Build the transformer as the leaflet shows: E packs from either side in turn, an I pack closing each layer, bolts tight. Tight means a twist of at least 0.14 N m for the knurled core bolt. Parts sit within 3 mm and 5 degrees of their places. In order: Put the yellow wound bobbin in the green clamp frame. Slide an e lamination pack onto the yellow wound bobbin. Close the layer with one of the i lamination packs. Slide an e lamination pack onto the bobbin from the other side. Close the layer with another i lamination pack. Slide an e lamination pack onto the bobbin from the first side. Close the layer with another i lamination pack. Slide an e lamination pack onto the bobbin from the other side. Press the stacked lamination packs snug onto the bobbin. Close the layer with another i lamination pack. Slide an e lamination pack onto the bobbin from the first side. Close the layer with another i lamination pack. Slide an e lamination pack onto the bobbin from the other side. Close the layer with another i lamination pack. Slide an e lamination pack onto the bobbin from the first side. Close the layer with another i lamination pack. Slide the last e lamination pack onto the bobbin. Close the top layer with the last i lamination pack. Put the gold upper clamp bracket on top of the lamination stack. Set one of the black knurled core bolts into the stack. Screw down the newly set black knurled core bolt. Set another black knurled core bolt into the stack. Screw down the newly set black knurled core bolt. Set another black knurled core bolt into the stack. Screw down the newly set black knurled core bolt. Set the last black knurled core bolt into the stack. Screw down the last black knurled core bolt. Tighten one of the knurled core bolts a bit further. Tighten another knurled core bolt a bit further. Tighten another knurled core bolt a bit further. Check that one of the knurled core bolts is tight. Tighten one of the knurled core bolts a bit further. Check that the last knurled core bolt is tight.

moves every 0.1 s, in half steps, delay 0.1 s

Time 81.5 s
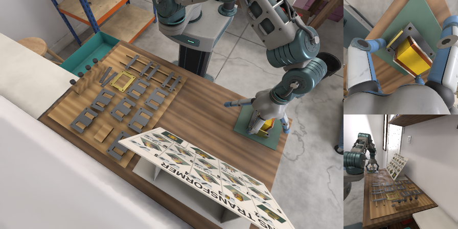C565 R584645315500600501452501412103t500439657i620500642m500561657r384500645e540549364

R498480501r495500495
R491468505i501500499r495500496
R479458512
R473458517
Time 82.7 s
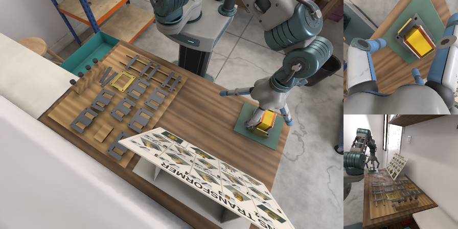C565 R578633318500600501452501412101t500440657i624500638m500560657r376500638e533541369

R452450501498502501500t500505500m500495500
R423454503t500501500m500498500e443478525
R401468508500502500500t500508499i499500501m500487498r501500501e430478528
R385482508502502499500t500503500i500500499m500498500r500500499
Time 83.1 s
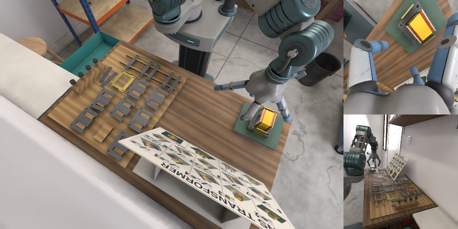C565 R567624319500600499452499412088t500446657i624500638m500553657r376500638e525536373

R385492508502502499500t500509499i499500501m500487498r501500501
R384502509501504502500t500499501i501500499m500504501r499500499
R381506512
R382510510501502502500
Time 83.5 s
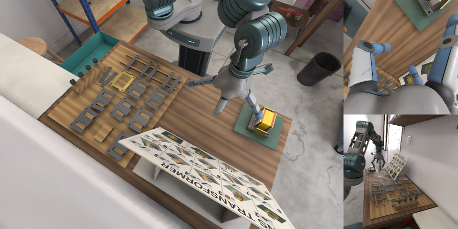C565 R542622321500600500450500413072t500453657i624500639m500544657r376500638e509531380

R384514509500504500500
R384518509
R384516509501502502500
R385516508501502502500
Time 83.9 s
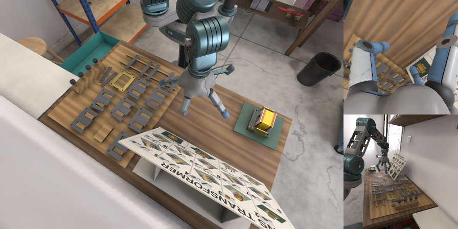C565 R517624323500600500448500414082t500449658i624500638m500550658r376500638e496529385

R385516508500504500500
R384514509
R383512508
R385514508501504502500e451514509
